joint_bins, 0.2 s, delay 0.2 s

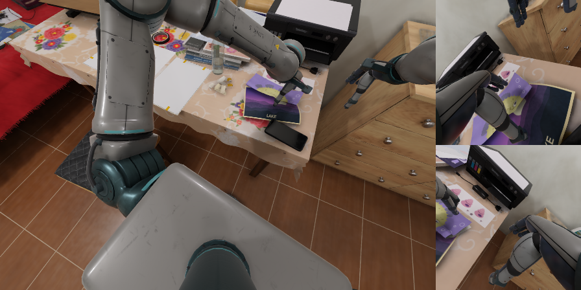R joints 131 34 48 89 -64 -53 52, 648 -128 887, 0 1 -100, 98 20 0, 93, tips 15 -10 122, 21 103 119, 4 105 123, -13 106 119, -29 102 98. L joints 134 22 39 102 -82 -39 79, 600 48 815, 3 -1 -100, -98 20 -3, 93, tips 15 11 122, 21 -103 119, 4 -105 123, -12 -106 120, -28 -102 98. Torso joints 632. Camera 101 33 1266, 35 23 -91, 55 -84 0

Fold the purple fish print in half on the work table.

128 128 128 128 127 129 128 255 128 128 128 128 128 128 128 128 128 128 128 128 128 128 128 137 144 129 132 141 118 111 255 128 128 128 128 128 128 128 128 128 128 128 128 128 128 128 129
